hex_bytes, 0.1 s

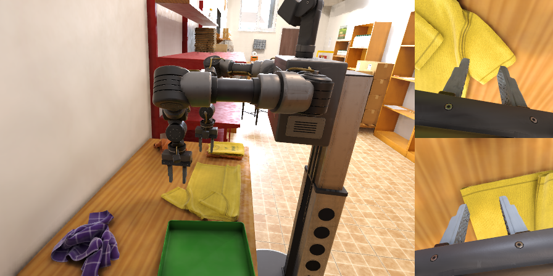R 16 520 1183, 1 100 -1, 99 -1 -13, 46. L -97 517 868, 2 100 -1, -99 2 13, 43. Base. Camera 1414, 2 36 93, 100 -4 0

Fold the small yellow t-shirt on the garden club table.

80A7C88007F97FF8129AF7E98518058008008009B2800800800
